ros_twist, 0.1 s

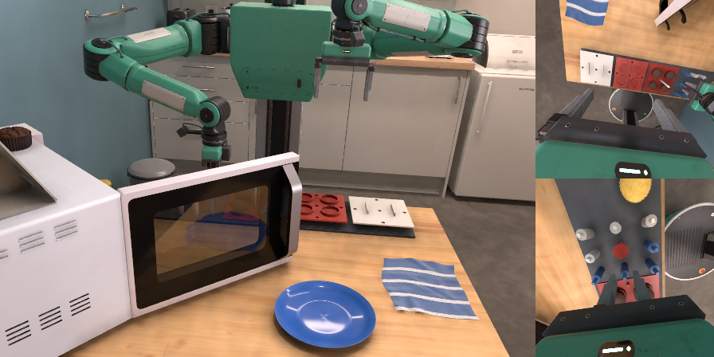R 516 -140 76, 0 0 -100, -100 -1 0, 29. L 548 183 359, 0 0 -100, 0 -100 0, 110. Base. Camera 1708 94 634, -91 -7 -41, -9 100 4

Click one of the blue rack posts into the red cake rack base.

right_twist: {linear: {x: -0.002, y: 0.000, z: -0.076}, angular: {x: 0.00, y: 0.00, z: 0.00}}
right_gripper: {position: 0.029}
left_twist: {linear: {x: 0.000, y: 0.000, z: 0.000}, angular: {x: 0.00, y: 0.00, z: 0.00}}
left_gripper: {position: 0.110}
cmd_vel: {linear: {x: 0.000, y: 0.000}, angular: {z: 0.00}}
